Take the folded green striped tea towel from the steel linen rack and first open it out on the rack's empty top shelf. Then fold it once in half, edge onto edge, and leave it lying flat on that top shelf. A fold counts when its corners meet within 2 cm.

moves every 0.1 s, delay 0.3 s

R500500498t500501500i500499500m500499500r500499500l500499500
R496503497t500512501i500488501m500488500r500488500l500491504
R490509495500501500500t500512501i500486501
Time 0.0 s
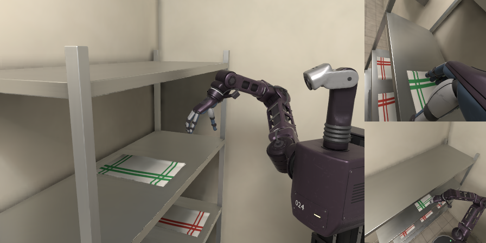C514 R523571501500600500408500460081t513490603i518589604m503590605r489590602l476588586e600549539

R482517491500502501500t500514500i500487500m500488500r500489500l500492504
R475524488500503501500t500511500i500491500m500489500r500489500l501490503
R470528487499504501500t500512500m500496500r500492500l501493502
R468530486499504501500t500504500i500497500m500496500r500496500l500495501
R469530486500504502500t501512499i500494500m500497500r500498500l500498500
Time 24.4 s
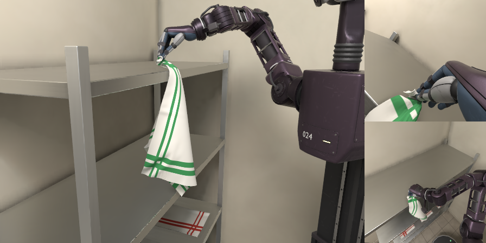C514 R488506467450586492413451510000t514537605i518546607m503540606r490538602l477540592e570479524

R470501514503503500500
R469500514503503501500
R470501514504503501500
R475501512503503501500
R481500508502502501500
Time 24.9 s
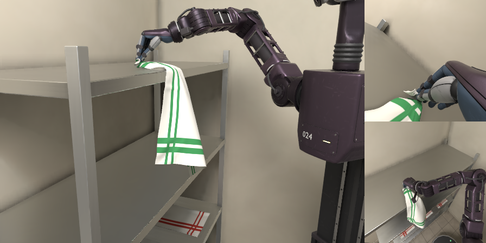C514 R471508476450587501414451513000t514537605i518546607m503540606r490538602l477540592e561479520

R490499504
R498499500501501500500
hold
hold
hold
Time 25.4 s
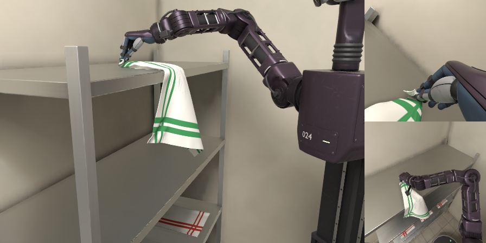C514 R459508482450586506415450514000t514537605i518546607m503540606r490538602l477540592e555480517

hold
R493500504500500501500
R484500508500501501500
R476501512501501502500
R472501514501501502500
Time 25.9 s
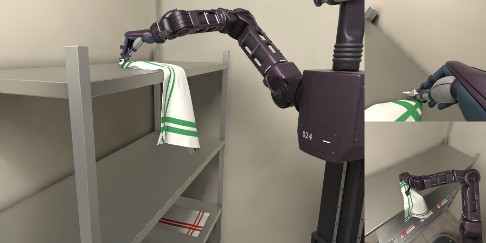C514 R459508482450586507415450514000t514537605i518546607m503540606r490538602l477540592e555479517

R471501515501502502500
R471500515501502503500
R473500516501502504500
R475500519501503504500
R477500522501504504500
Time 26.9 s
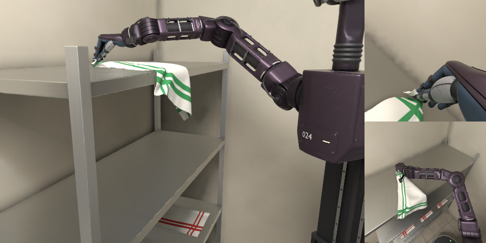C514 R432509500444581513421442519000t514537605i518546607m503540606r490538602l477540592e540487511

R485500521501504505500
R489500516501503504500
R495499508
R500499502
hold
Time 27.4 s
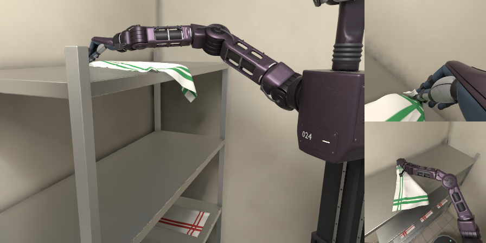C514 R421510514437575520428434523000t514538605i518546607m503540606r490538602l477540592e533493509

hold
hold
hold
R502499499
hold
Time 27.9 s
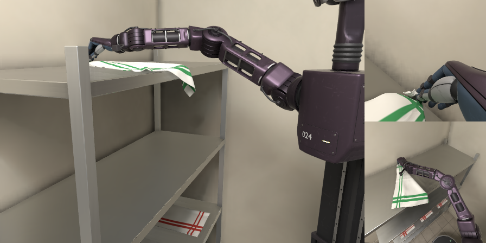C514 R419510517436574521430433524000t514538605i518546607m503540606r490538602l477540592e531495508

hold
hold
Rt506542473
Rt504531483i498480491m501493495r499504500l499504500
Rt500508495i499495497m500505498r500509500l498512501
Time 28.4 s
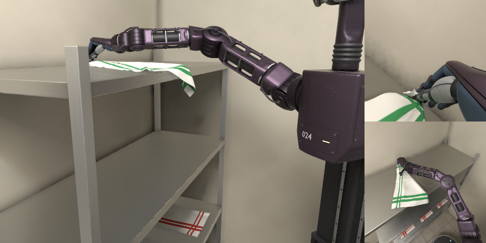C514 R419510517436574521430433524000t514538605i518546607m503540606r490538602l477540592e532495508

Rt499490499i500508499m499512499r500512500l500514500
Rt497486499i500509499m498512499r500508500l500511500
Rt498485499i500507498m498512500r500508500
Rt499493500i500502499m500504500l501503499
Rt500499501i500499500
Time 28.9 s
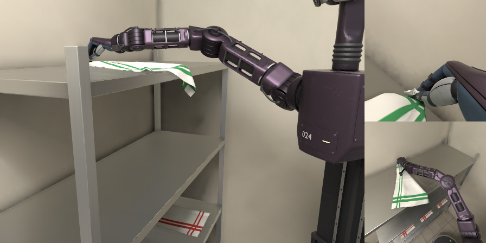C514 R419510517436574521430433524000t514536604i518549606m504545605r489546602l476550593e532495508

Rt500502500i500501500m501500500r500498500l500498500
Rt501513497i499496499m500497499r500496500l500496500
Rt502521492i499491497m500495498
Rt502518494
Rt501507498i500496499m500498500r500499500l500499500
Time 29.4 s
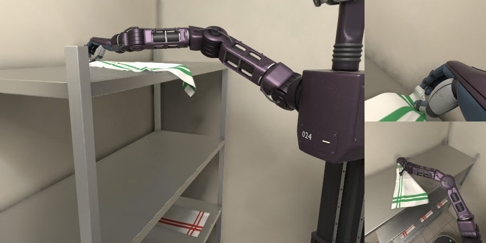C514 R419510517436574521430433524017t512525604i518554605m504554605r489554602l477555592e532495508

Rt500500501i500498500r500499500l500499500
Rt500497501i500499500m500500501r500498500l500498500
R503498499t500496501i500499500
R507491498500501500500t500493502i500502501m500502501r500502500l500502500
R512482496501503500500t499488503i500506501m500506501r500508500l500508500
R519473493501503499500t499485503i500509501m500509501r500511500l499511500e513482498
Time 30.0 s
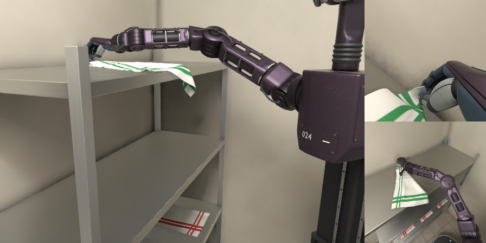C514 R419510517436574521430433524000t513538601i517550604m504550604r489549602l477551592e532495508

R526468489502501497500t500488502l500509500e518478500
R533472485505497496500i500504500
R539479483507492494500t500497500
R542483482508489493500
R542485482508488492500
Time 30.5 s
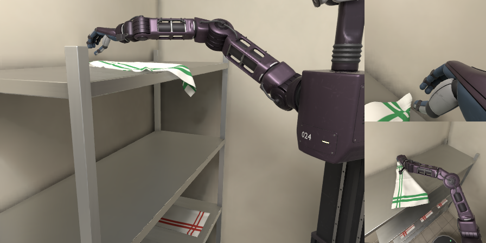C514 R426500515438575524429434525023t513522605i517558605m504558605r489559602l476560592e537488509

R541486480508488492500
R542486479509488492500
R541486479509488492500
R541486479508488492500
R541486479508488492500
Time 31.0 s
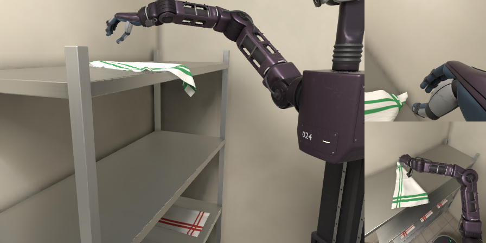C514 R448490505442578524420440501028t513519605i517559605m504560605r489560602l477562592e555480517

R541486479509488492500
R541486479509488492500
R540485479508488492500
R540485478508488492500
R540486479508488492500e508500503
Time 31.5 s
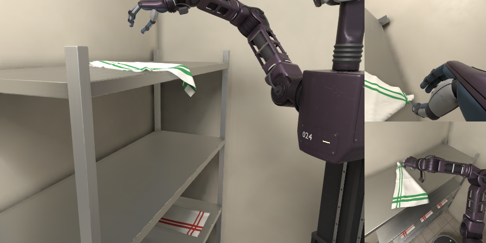C514 R470483495448582525415454474028t513519605i517559605m504560605r489560602l477562592e568478522

R540486479508488492500e506500502
R536487481508489493500e508496498
R529489484506491494500e511492494
R521492488504494496500
R511496492502497497500
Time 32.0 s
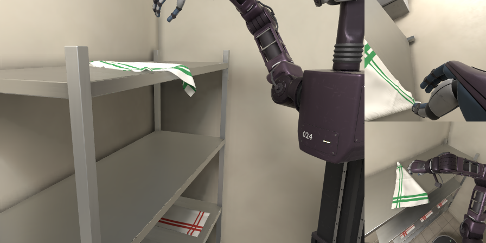C514 R492476485453584527419471450028t513519605i517559605m504560605r489560602l477562592e575477523

R502499496501499499500
hold
R499500499
hold
hold
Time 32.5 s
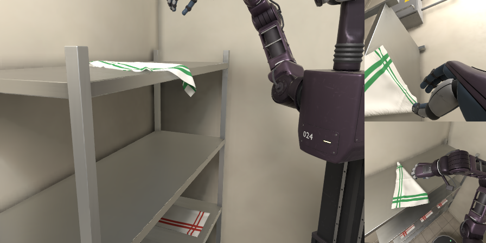C514 R501472480456585529422480440028t513519605i517559605m504560605r489560602l477562592e579474521

R501499497
R500499497
hold
hold
hold
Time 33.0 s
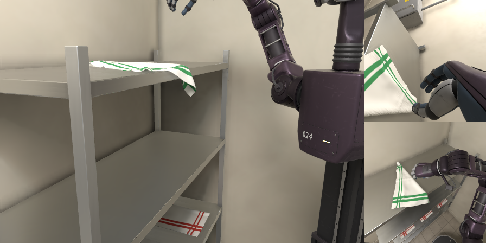C514 R501472480456585529422480440028t513519605i517559605m504560605r489560602l477562592e579474521

R500500498
R498503495500498499500
R495507490499495497500
R490512484499491495500
R484517478498488493500
R481521474498485491500
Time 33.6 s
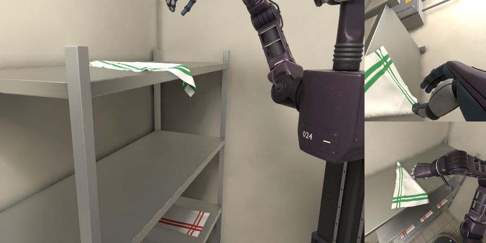C514 R501473479456585528423480439028t513519605i517559605m504560605r489560602l477562592e578474521

R481522472498484491500
R482522472498484491500
R482521473497485491500
R482522472497485491500
R482522472498485491500
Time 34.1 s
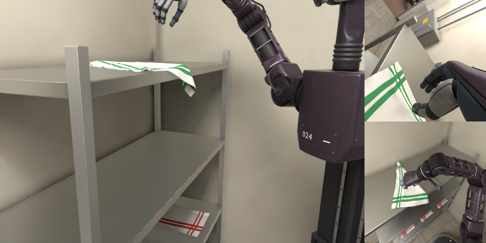C514 R492483467464592515439488422028t513519605i517559605m504560605r489560602l477562592e566476519

R482522473498484491500
R482522473497484491500
R484524474498485491500
R486527476499486491500
R490527482500488492500
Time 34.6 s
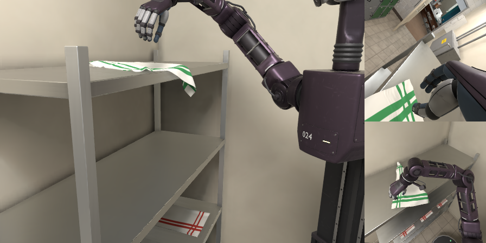C514 R483495452478598503462494408028t513519605i517559605m504560605r489560602l477562592e549479511

R495524489501491493500
R499517495501495495500
R501507498
R503501499
hold
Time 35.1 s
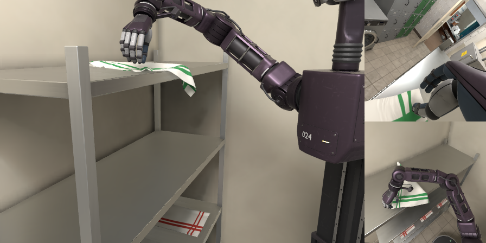C514 R477509443493600499482498402028t513519605i517559605m504560605r489560602l477562592e535485501

hold
hold
hold
R501499500
hold
hold
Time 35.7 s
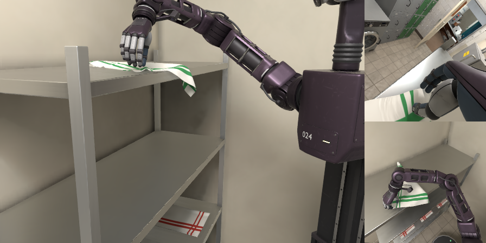C514 R477510443494600499483498402028t513519605i517559605m504560605r489560602l477562592e534486501

R502500499
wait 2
R501501500
R501502501
R502503501
R502503501
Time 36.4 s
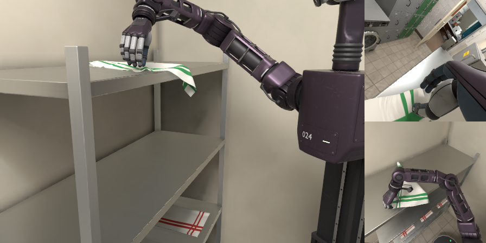C514 R477510443494600499483498402028t513519605i517559605m504560605r489560602l477562592e534486501

R501503501
R501504500
R501504499
R502504498
R502504499
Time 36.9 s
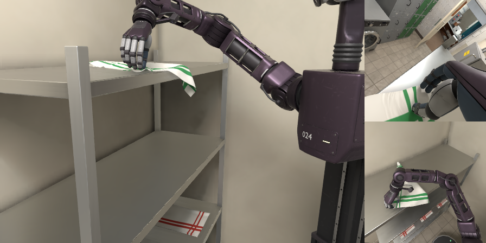C514 R477512444494600499483498402028t513519605i517559605m504560605r489560602l477562592e534487502

R501499499
hold
hold
R501500499
hold
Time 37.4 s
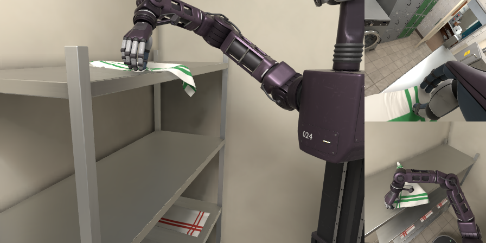C514 R477513444494600499483498402028t512519604i517559605m504560605r489560602l477562592e534487503

hold
R502501499
R501502499
R501502499
hold
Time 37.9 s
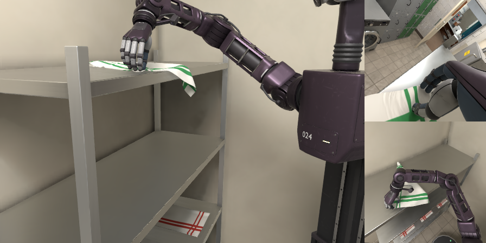C514 R477513444494600499483498402028t512519605i517559605m504560605r489560602l477562592e534487503

hold
Rt501505500i500496500m500495500r500495500l500495500
hold
Rt501505500i500496500m500495500r500495500l500495500
Rt501504500i500496500m500495500r500494500l500495500
Rt501504500i500496500m500495500r500495500l500495500
Rt500504500i500496500m500494500r500494500l500495500
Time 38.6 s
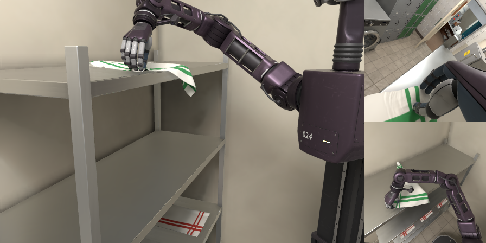C514 R477513444494600499483498402022t512522604i517556605m504556605r489556602l477558592e534487503

Rt500504500i500496500m500494500r500494500l500495500
Rt500504500i500496500m500494500r500494500l500495500
Rt500505500i500496500m500494499r500494500l500495500
Rt501505500i500496500m500494499r500494500l501495500
Rt501505500i500496500m500495500r500494500l501495500
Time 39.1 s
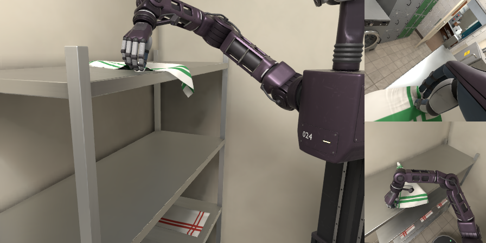C514 R477513444494600499483498402009t512527604i517551605m504548606r489548603l476551592e534487503

Rt501505500i500495500m500495500l500495500
Rt500506500i500495500l500495500
Rt500507499i500494499
Rt501505499m500498499
Rt502521492i499489496m501493497
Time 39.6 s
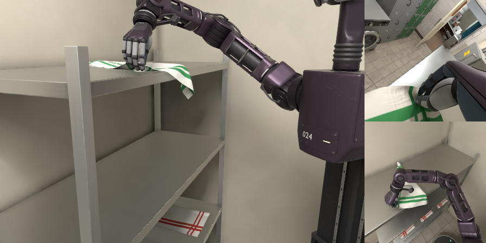C514 R477513444494600499483498402000t512532605i517545606m503541606r489539603l477543592e534487503

Rt505535482i498481491m501489494
Rt507544471i497476487m502486492
Rt507544471m501486491
hold
hold
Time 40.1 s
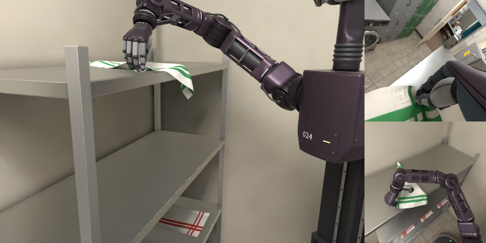C514 R477513444494600499483498402000t512533606i518543606m504540606r489538603l477539592e534487503

R501489499
R501477499
R501481498t508538474
R502492498m501490493
R502499499t508535475
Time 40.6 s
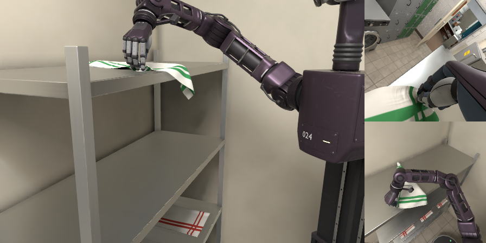C514 R477511444494600499483498402000t511539604i519544606m504536605r489538603l477539592e534487502

hold
hold
R502499499
R502499499
hold
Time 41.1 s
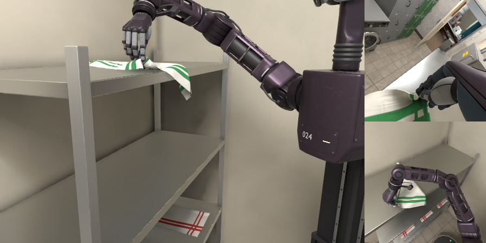C514 R477507444494600499483498402000t512542603i520544606m504537605r489538603l477539592e534485500

hold
hold
hold
Ri495474486
hold
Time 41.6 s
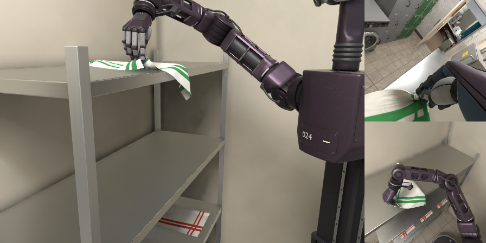C514 R477507444494600499483498402000t512543603i520545606m504537605r489538603l477539592e534485500

Rm501490494
hold
hold
hold
hold
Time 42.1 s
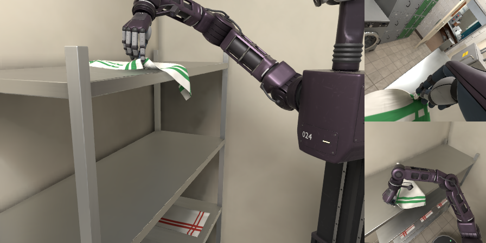C514 R477507444494600499483498402000t512543603i520546607m504536604r489538603l477539592e534485500

Rt506530479i495475487m501491494
Rt505525485i496478490m501493496
Rt504521488i496481491m501494496
Rt504518491i496482493m501495497
Rt504516492i497483493m501496497
Rt503514493i496484494
Rt503514494m501497498
Rt504513495i498485494
hold
Ri500483494
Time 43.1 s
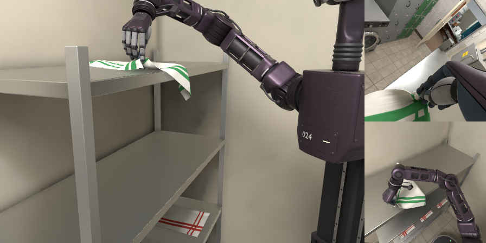C514 R477507444494600499483498402000t511543603i518546607m503537605r489538603l477539592e534485500

Rt505511495
hold
hold
hold
R503492504499503503500
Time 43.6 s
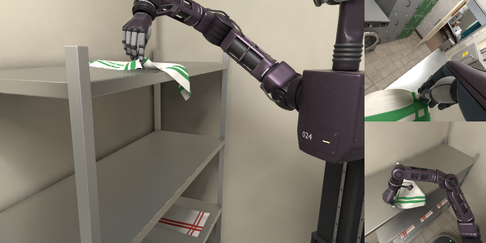C514 R477507444494600499483498402000t510545603i517548607m502538605r489538603l477539592e534485500

R505484508498507506500t504510496i500483494
R508476513497510509500
R509471516496512512500i498484494
R510470520496512512500
R511471523497512512500t503511495
R512476527498510510500i497485494
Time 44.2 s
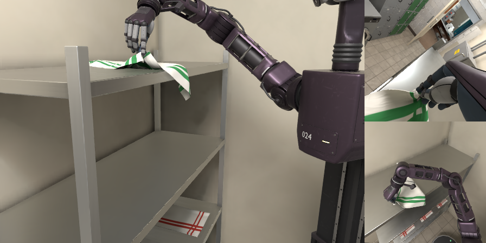C514 R478501447486599497474494404000t512544603i521546607m503537605r489538603l477539592e539483505

R513480530499508509500
R513482532500508508500
R513484533501508507500
R514484532501507507500
R514484532501507507500
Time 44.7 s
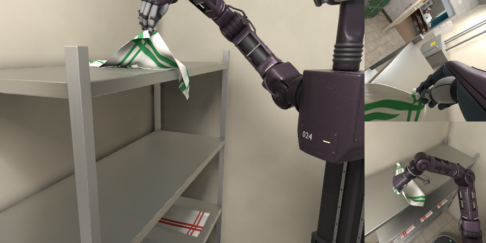C514 R482487461466594497458482411000t511545603i520547607m503537605r489538603l477539592e552482518

R514484532501507507500e519506515
R514485533501507506500e523503513
R514490534501507505500e525503512
R514495534502506504500e525504512
R514502534502505501500e524506511
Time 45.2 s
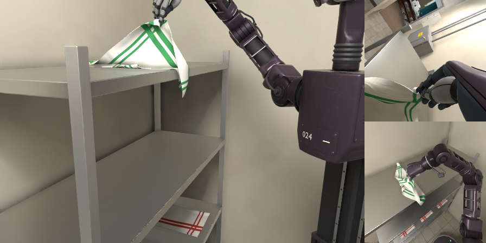C514 R489478480453588503449476417000t511545603i520547607m503538605r489538603l477539592e562486528

R514507534502504499500e523507510
R514511534502503498500e522507509
R513511533502503497500e522505507
R514511533502504497500e522504506
R514511533502504497500e523503504
